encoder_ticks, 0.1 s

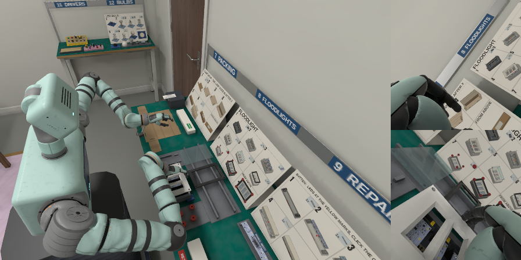R joints 64 25 -65 117 73 -133 135, 428 4 66, 1 -2 -100, 100 -1 1, 81, tips 13 -20 97, 18 99 98, 3 99 100. L joints 53 93 -76 136 -17 -68 132, 499 293 167, 76 0 -65, -63 18 -75, 17, tips 13 -19 104, 13 -60 106, 5 -36 62. Torso joints 224. Base. Camera 268 -573 920, 30 68 -67, 93 -38 4
2775,2337,1312,3381,2879,535,3588,81,13,-20,97,18,99,98,3,99,100,2649,3104,1184,3590,1853,1276,3548,17,13,-19,104,13,-60,106,5,-36,62,224,0,0,2048

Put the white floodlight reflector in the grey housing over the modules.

2775,2336,1311,3379,2881,531,3594,81,13,-17,99,17,97,98,3,95,101,2649,3104,1184,3590,1853,1276,3549,17,13,-19,104,13,-59,105,5,-36,62,224,0,0,2048
